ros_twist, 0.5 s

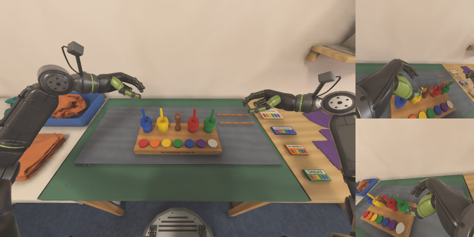R 477 -287 224, 0 84 -54, 100 0 -1, 34, tips 15 22 125, 24 70 125, 6 71 125, -10 40 66, -21 39 60. L 496 147 280, -1 -82 -57, -100 1 1, 34, tips 15 -22 125, 24 -70 125, 6 -71 125, -10 -40 66, -21 -39 60. Base. Head 0 45. Camera 103 0 529, 71 0 -71, 0 -100 0

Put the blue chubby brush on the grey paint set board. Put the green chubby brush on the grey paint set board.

right_twist: {linear: {x: 0.050, y: 0.172, z: -0.097}, angular: {x: 0.61, y: 0.01, z: 0.00}}
right_gripper: {position: 0.031}
right_thumb: {thumb_x: 0.000, thumb_y: 0.001, thumb_z: 0.000}
right_index: {index_x: 0.000, index_y: -0.001, index_z: 0.000}
right_middle: {middle_x: 0.002, middle_y: 0.000, middle_z: 0.000}
right_ring: {ring_x: -0.002, ring_y: 0.000, ring_z: 0.000}
right_little: {little_x: -0.001, little_y: 0.002, little_z: -0.001}
left_twist: {linear: {x: 0.011, y: 0.128, z: -0.153}, angular: {x: -0.69, y: 0.01, z: 0.02}}
left_gripper: {position: 0.031}
left_thumb: {thumb_x: 0.000, thumb_y: -0.001, thumb_z: 0.000}
left_index: {index_x: -0.002, index_y: -0.001, index_z: 0.000}
left_middle: {middle_x: 0.000, middle_y: 0.000, middle_z: 0.000}
left_ring: {ring_x: -0.002, ring_y: 0.000, ring_z: 0.000}
left_little: {little_x: 0.000, little_y: 0.000, little_z: 0.000}
cmd_vel: {linear: {x: 0.000, y: 0.000}, angular: {z: 0.000}}
head: {pan: 0.00, tilt: 0.00}
